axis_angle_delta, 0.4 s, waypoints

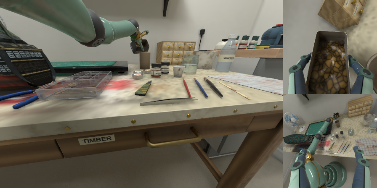R 322 -83 488, 29 77 -57, 79 -53 -31, 83, tips 0 -50 96, 0 49 97. L 668 458 143, 88 34 -33, -12 -52 -84, 61, tips 0 37 96, 0 -34 97. Head 36 23. Camera 117 56 90, 74 54 -40, 59 -81 0

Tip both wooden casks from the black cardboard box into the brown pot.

right position: 0.0 0.0 0.0; rotation: 0.99 0.12 0.11 0.5
left position: 0.2 0.0 0.1; rotation: 0.45 -0.72 0.53 0.3; gripper: 4.6; thumb: 0.0 -3.7 -0.8; index: 0.0 4.7 -2.0
